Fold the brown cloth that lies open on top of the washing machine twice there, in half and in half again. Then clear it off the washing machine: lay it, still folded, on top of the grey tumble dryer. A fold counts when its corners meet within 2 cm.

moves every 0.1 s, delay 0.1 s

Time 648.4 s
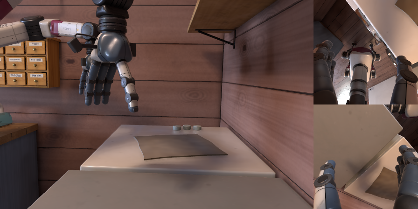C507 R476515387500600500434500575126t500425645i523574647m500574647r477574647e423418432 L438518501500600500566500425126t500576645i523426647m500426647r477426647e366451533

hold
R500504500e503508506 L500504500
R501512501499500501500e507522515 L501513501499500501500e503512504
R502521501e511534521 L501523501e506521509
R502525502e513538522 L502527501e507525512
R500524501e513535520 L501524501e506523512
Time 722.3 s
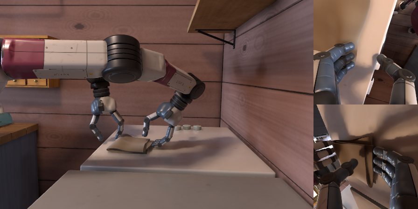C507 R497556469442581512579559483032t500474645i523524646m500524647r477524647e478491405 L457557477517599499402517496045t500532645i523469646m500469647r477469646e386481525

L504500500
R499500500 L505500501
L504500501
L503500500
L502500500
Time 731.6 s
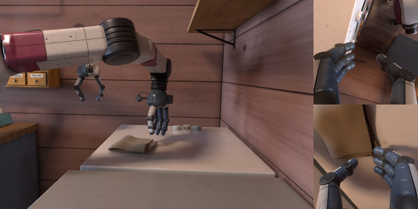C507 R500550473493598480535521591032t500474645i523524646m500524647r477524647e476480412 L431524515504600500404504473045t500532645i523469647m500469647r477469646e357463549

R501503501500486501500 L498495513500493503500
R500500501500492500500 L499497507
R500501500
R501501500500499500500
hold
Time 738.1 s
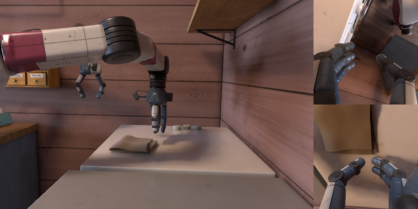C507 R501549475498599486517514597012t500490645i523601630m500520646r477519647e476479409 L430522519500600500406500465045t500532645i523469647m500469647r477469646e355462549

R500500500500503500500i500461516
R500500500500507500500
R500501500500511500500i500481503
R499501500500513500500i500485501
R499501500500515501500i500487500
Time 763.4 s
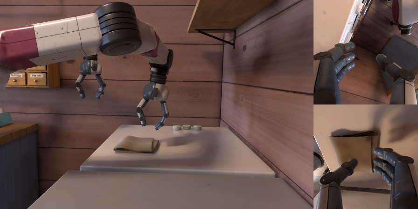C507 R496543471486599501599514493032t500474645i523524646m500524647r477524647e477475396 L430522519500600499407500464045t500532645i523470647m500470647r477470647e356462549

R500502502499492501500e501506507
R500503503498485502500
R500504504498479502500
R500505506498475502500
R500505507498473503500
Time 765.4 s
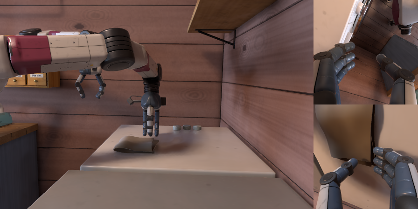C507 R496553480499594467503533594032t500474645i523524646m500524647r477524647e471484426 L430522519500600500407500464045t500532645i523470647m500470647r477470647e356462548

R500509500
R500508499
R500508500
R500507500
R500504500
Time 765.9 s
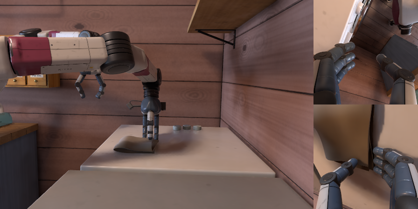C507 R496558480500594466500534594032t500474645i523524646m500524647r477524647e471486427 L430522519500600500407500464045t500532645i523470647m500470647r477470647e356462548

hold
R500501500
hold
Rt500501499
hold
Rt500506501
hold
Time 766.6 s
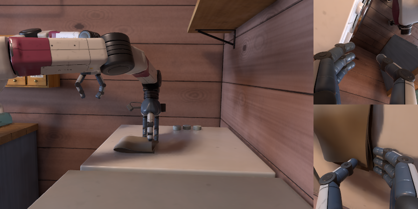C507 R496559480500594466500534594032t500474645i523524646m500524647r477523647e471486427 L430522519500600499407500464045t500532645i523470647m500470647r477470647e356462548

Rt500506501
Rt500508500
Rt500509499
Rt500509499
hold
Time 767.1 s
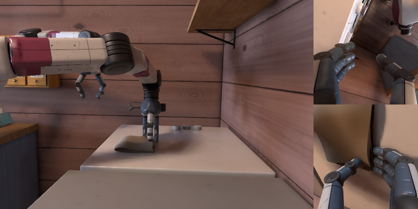C507 R496559480500594466500534594026t500481646i523524646m500524647r477524647e471486427 L430522519500600500407500464045t500532645i523470647m500470647r477470647e356462548

hold
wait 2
R500499501
R500497501
R500493501
R500490500501500500500
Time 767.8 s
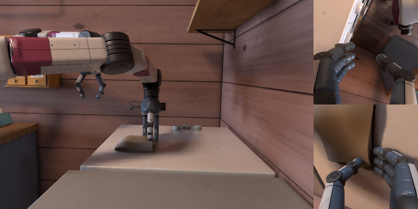C507 R496558481500594466500534594022t500485646i523524646m500525647r477524647e471486427 L430522519500600499407500464045t500532645i523470647m500470647r477470647e356462548

R499487495505500499500t500502499
R498487489509501499500e512490466
R496488483513503500500
R495491480516504500500
R494492479516503500500
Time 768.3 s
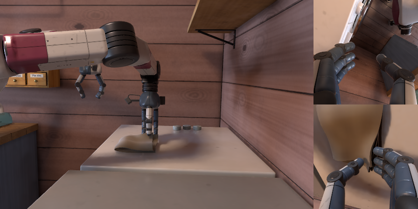C507 R495552476500598480503520598020t500487645i523524646m500524647r477524647e475481414 L430522519500600499407500464045t500532645i523470647m500470647r477470647e356462549

R494492480515503500500
R496495485512502500500
R498497490508502501500
R499499495
hold
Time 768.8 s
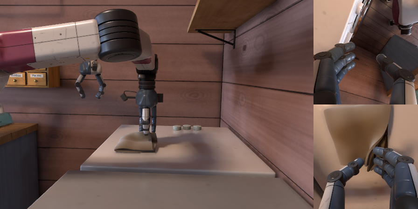C507 R492549468500600502507498600019t500487645i523524646m500524647r477524647e479479391 L430522519500600499407500464045t500532645i523470647m500470647r477470647e356462549

R500500500500500500500
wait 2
R500501502498500500500
R501502504497499500500
R502503508494498500500
R503504511492498500500
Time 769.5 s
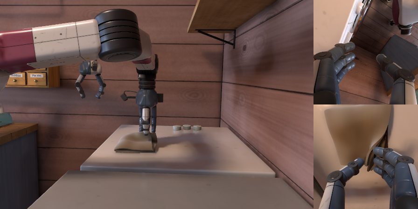C507 R493549469500600500506500600019t500487645i523524646m500524647r477524647e478479392 L430522519500600500407500464045t500532645i523470647m500470647r477470647e356462548

R503505513490498501500
R503505513490498500500
R504505514490498500500e495506536
R504506514489498500500
R503506514490498500500
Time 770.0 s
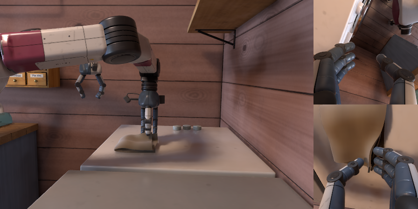C507 R494551475500599483503517599019t500487645i523524646m500524647r477524647e477480409 L430522519500600500407500464045t500532645i523470647m500470647r477470647e356462548

R503505514491498500500
R503505513492499500500
R502504514494499499500
R501503514497499499500
R501501514
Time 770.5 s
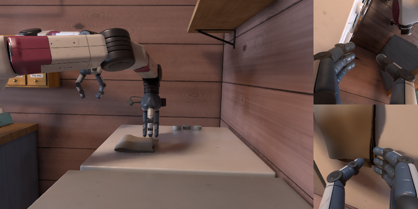C507 R496554481499595468500532595019t500487645i523524646m500524647r477524647e471484427 L430522519500600500407500464045t500532645i523470647m500470647r477470647e356462548

R501497513503500500500
R501492512507500500500
R501486507510500500500
R501482503512500499500
R500484501511500500500
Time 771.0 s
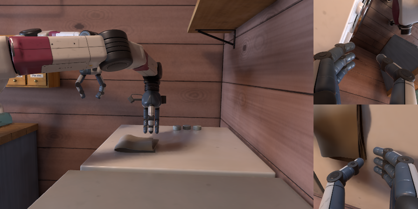C507 R496551488500597475500525597019t500487645i523524646m500524647r477524647e470483429 L430522520500600499407500464045t500532645i523470647m500470647r477470647e356462549

R500489500508500500500e507496483
hold
R500499500
hold
hold
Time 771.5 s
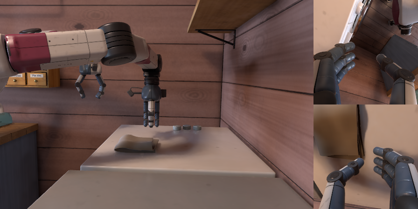C507 R496546489500599486500514599019t500487645i523524646m500524647r477524647e473480421 L430522519500600499407500464045t500532645i523470647m500470647r477470647e356462548

hold
R501500499500504500500t500487500r500501500
R501501498500509501500
R502502495499516501500
R503502493499522501500
R504502492499526501500
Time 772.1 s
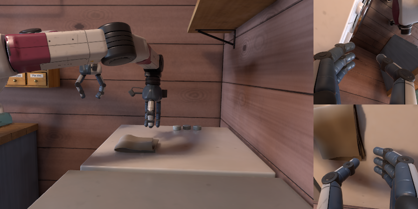C507 R496547488498599486512515598030t500477645i523524646m500524647r477525647e473480421 L430522519500600499407500464045t500532645i523470647m500470647r477470647e356462548

R503502492499528501500e503504494
R503503492499528501500e504505493
R503503492499528501500e504503492
R504502491499528501500e503501491
R503502491499528501500e503501490
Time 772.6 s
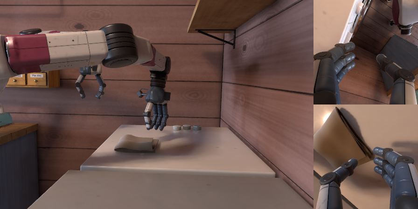C507 R498548484489599487557517580032t500474645i523524646m500524647r477525647e474482418 L430522520500600499407500464045t500532645i523470647m500470647r477470647e356462549

R503502491499528501500e504503489
R503503492499528501500e504502488
R504503492499528501500
R503502491499528501500
R503501491499528501500
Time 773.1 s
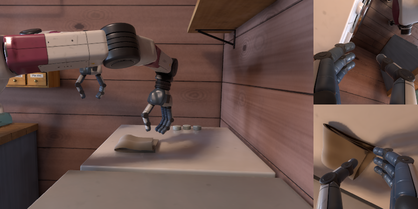C507 R500549479482598493589519541032t500474645i523524646m500524647r477525647e476482412 L430522520500600499407500464045t500532645i523470647m500470647r477470647e356462549

R503502491499528501500
R503505492499526501500
R503506493500524501500e503504485
R502508496500515501500
R501509498
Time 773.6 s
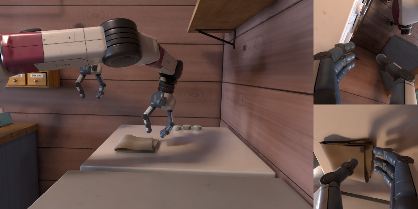C507 R501551475479598501598521494032t500474645i523524646m500524647r477525647e478482405 L430522519500600499407500464045t500532645i523470647m500470647r477470647e356462549

R500510500500501500500
R500509500
R500509499
R500508500
R500507501
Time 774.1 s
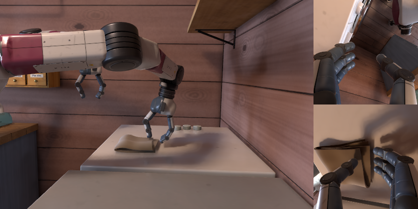C507 R502556475479598502597522489032t500474645i523524646m500524647r477525647e478484404 L430522519500600500407500464045t500532645i523470647m500470647r477470647e356462548

R500504500
hold
R500501500
hold
hold
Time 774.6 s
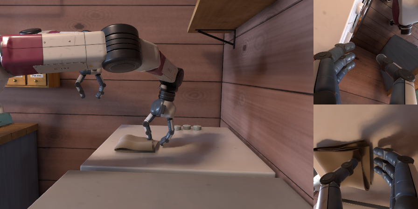C507 R502558475479598502597522489032t500474645i523524646m500524647r477525647e478485404 L430522519500600500407500464045t500532645i523470647m500470647r477470647e356462548

Rt500499500
R499500500500500501500t500505500i500495500m500494500r500494500
R499500500501500504500
R499501500501500506500t500505500i500495500m500494500r500494500
R500501500501500506500t500505500i500495500m500495500r500495500
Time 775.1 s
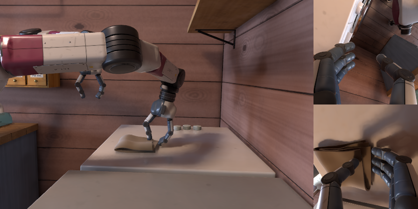C507 R501558475475597503596525489025t500477645i523520646m500520647r477520647e478485405 L430522519500600499407500464045t500532645i523470647m500470647r477470647e356462548

R499501500501500506500t500504499i500499500m500498499r500498499
R499501500501500506500t500509497i500496499m500495498r500495498
R499501500500500505500t500513495i500494498m500493498r500493498
Ri500494498m500493498
Rt500508497r500495499
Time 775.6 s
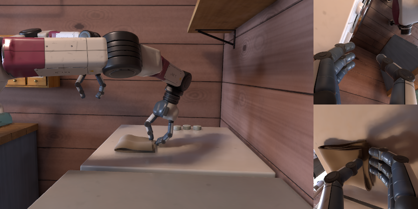C507 R501558475465594504593535489009t500487642i523514645m500514646r477513645e478488407 L430522519500600500407500464045t500532645i523470647m500470647r477470647e356462548

Rt500504499
Rt500500501i500500501m500499500r500499500
Rt500497502m500500501r500500501
Rt500496502i500501501m500501501r500501501
hold
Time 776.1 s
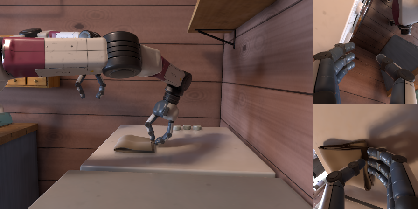C507 R500558475465594504593535489004t500489642i523512646m500511646r477511646e478489407 L430522519500600499407500464045t500532645i523470647m500470647r477470647e356462548

Rt500492503i500503501m500504501r500504501
Rt500492503
Rt500492503
hold
Rt500496501i500501500
hold
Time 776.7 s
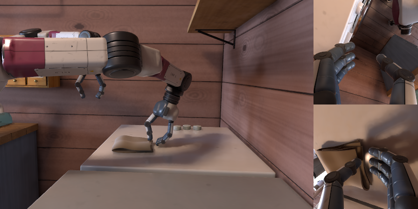C507 R500558475465594504593535489017t500481646i523515646m500515646r477515647e478488407 L430522519500600499407500464045t500532645i523470647m500470647r477470647e356462548

Rt500499500m500501500
R500499500
R501496499t500501500
R502492499
R502488499t500502499
R498484498500499496500t500502499
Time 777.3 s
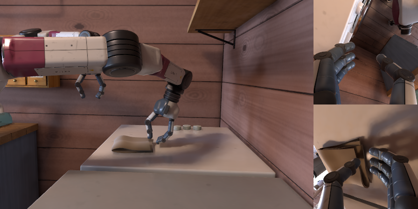C507 R501556474465594504593535489018t500480646i523516646m500516646r477515647e478488407 L430522519500600499407500464045t500532645i523470647m500470647r477470647e356462548

R493482494499498491500t500502499e502484480
R488482491498498487500
R486483490498498485500
R488486491499498488500
R491491494500498492500
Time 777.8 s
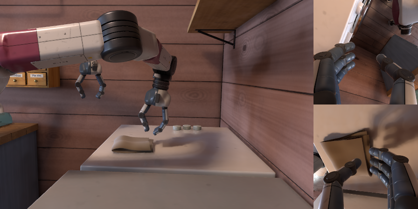C507 R497548471482598501598518492016t500482645i523516646m500516646r477515647e478479398 L430522519500600499407500464045t500532645i523470647m500470647r477470647e356462549

R495496497
hold
R500500500499500500500
hold
hold
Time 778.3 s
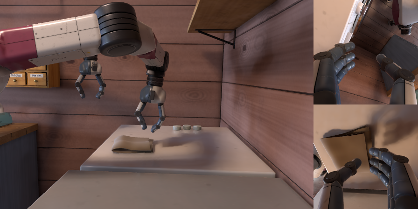C507 R495545470490599501599510493016t500482645i523516646m500516646r477515647e478475394 L430522519500600499407500464045t500532645i523470647m500470647r477470647e356462549

R498502498500499500500t500493500i500507500m500507500r500508500
R494504497500498499500t500492500i500509500m500508500r500509500
R490507494500497498500i500507500m500507500
R486510492500496497500
R484512492500496497500
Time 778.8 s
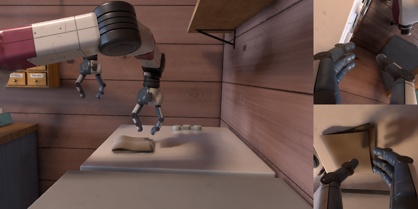C507 R492548468492600500600508497031t500475645i523523647m500523646r477523647e478475392 L430522519500600499407500464045t500532645i523470647m500470647r477470647e356462549

R485512492500496497500e501505491
R489513495500497498500
R494513497500498499500
R498511499
R500509499
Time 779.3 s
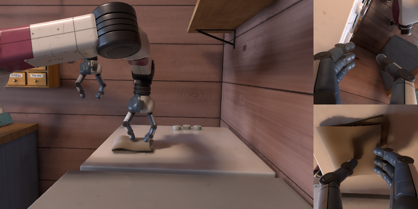C507 R487554465496600500600504502032t500474645i523524647m500524646r477524647e478477388 L430522519500600499407500464045t500532645i523470647m500470647r477470647e356462549

R501507500
R500505500
hold
Ri500501500
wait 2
R501501497
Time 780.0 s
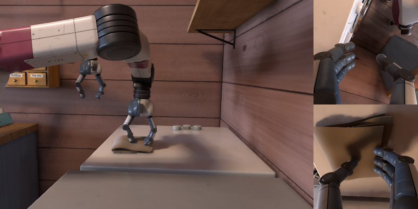C507 R487556465496600500600504502032t500474645i523524646m500524646r477524647e478478389 L430522519500600499407500464045t500532645i523470647m500470647r477470647e356462549

R501501493i500501501
R502501486m500501501r500501500
R502501480
R503502473
R503502469
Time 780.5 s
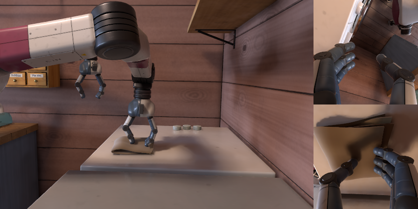C507 R487556460496600500600504502033t500474645i523524647m500524647r477524646e478478384 L430522519500600499407500464045t500532645i523470647m500470647r477470647e356462549

R503501466e496507469
R504501465m500501500
R504502465
R503501465i500501500
R503501465
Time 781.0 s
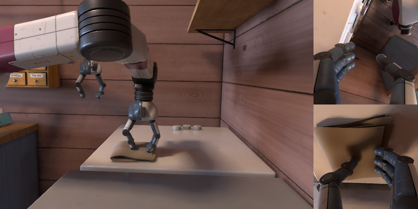C507 R489556443496600500600504502032t500474645i523524647m500524647r477524646e476480367 L430522519500600499407500464045t500532645i523470647m500470647r477470647e356462549

R504502465r500501501
R504502465t500500501
R503502465
R503501464
R504501465
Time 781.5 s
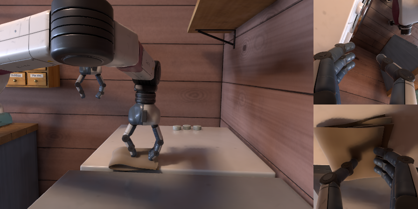C507 R491556425496600500600504502032t500474645i523524647m500524647r477524647e470484351 L430522519500600499407500464045t500532645i523470647m500470647r477470647e356462549

R504501465
R503502465
R503502465
R504501465t500500499
R504501465r500500499
